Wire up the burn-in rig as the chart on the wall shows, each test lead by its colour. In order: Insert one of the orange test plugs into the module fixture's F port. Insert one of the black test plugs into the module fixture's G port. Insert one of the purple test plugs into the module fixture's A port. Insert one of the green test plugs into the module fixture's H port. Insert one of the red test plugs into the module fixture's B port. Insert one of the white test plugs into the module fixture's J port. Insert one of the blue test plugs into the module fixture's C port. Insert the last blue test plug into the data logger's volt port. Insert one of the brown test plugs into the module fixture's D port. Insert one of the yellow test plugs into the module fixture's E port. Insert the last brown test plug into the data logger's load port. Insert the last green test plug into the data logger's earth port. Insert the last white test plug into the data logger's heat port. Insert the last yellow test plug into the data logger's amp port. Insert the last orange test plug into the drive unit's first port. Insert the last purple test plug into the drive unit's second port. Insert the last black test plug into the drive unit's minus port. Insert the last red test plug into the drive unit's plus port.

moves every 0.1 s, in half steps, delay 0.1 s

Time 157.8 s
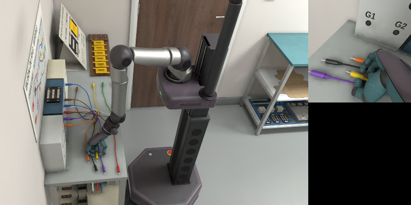C543 R464824488509591459402500480006t518532606i518563608m506543574r490540566l478539559e487691521

hold
Rt499504501i501495500
hold
Rt499499501i501495500
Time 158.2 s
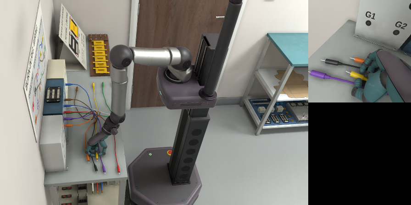C543 R464824488509591459402500480006t518532606i518562608m506543574r490540566l478539559e487691521

Ri500495500
Ri500495500
Ri501495499
Rt499501501i500498499
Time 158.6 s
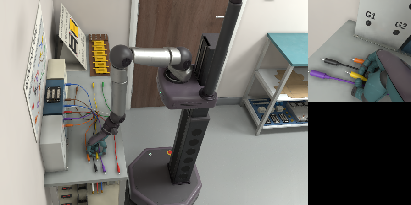C543 R464824488509591459402500480003t519532605i518556609m506543574r490540566l478539559e487691521

Rt499505499i501495497m500500498r500500498l501500499
Rt499508497i501492495m500500497r500500497l501500497
Rt500509497i502490495m500500497r500500497
Rm500500497r500500497l500500497
